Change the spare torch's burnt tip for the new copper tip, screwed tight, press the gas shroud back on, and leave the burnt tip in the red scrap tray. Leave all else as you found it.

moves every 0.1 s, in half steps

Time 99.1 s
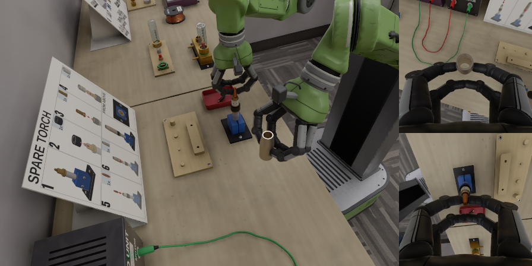C548 R504624398500600500401500487005t519490630i518511631m482506629r482495628e553587452 L518611336452583472450501587020t518517631i518480631m482495631r482505631e610592388

Li498512495
Rt499506496i500490494m500492496r500507496 Li498512495
R502498501500498500500t500502499i500496499m500497499r500503499 Li498512495
R502498501500492500500t500499500i500501500m500501500r500499500 Li498512495
R497500501500474500500t500499500 Li498512495
R494500499500450500500t500498499i500501499m500502499r500498499 Li498512495
R488498497500420500500t500497500i500502500m500502500r500498500 Li498512495
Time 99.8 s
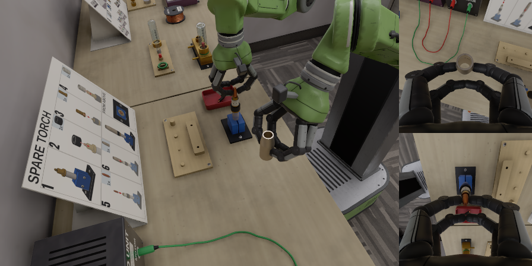C548 R503624397500600500405500468009t519488631i518513631m482507629r482493629e552586452 L518611336452583472450501587020t518517631i518480631m482495631r482505631e610592388

R487498494500396500500t500494500i500505500m500507500r500493500 Li498512495
R487498490500382500500t500497500m500507501r500493501 Li498512495
R491498487499380502500i500502500m500506501r500494501 Li498512495
R496498485499380502500 Li498512495
R499498484500380500500r500498501 Li498512495
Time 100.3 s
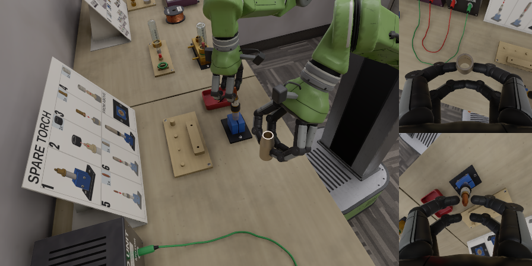C548 R500624394500600500479500402017t519484630i518517631m482515630r482485630e550580450 L518611336452583472450501587020t518517631i518480631m482495631r482505631e610592388

R501498483500380500500 Li498512495
R506498483500382500500 Li498512495
R511498485500380500500 Li498512495
R514498489500380500500 Li498512495
R517500493500382500500 Li498512495
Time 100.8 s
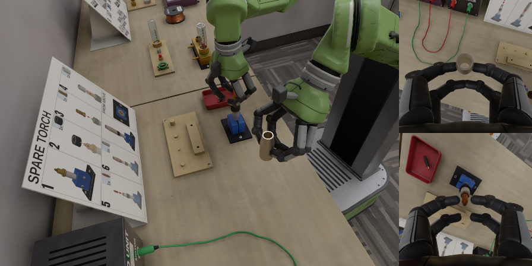C548 R502624389500600501578501437017t519484630i518517631m482515630r482484630e551574447 L518611336452583472450501587020t518517631i518480631m482495631r482505631e610592388

R519498493500380500500 Li498512495
R521498499500380500500 Li498512495
R521498503500380500500e509498504 Li498512495
R519498507501382498500e510502507 Li498512495
R517498510501382498500e509504509 Li498512495
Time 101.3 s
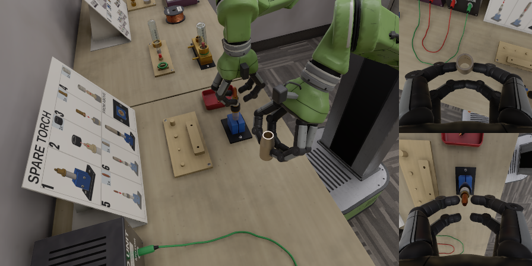C548 R506624389500600501592500540017t519484630i518517631m482515630r482484630e554572449 L518611336452583472450501587020t518517631i518480631m482495631r482505631e610592388

R515498514500380500500e508508511 Li498512495
R514500518500380500500e509508513 Li497512495
R511498519500382500500e506512512 Li497512495e498496499
R506498520501382498500e504508511 Li497512495
R501500521501380498500e502506510 Li497512495
